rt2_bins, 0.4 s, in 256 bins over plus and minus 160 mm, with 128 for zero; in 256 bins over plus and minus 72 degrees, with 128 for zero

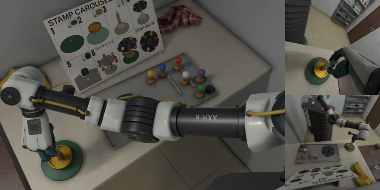R 546 -285 131, 0 1 -100, -11 99 1, 18, tips 15 31 124, 23 64 125, 6 64 125, -10 43 56, -22 42 51. Base. Camera 294 -8 885, -3 -52 -85, -100 2 2

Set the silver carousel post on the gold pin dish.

0 128 128 127 128 128 128 246 128 128 128 128 128 128 128 128 128 128 128 128 128 128 128 128 128 128
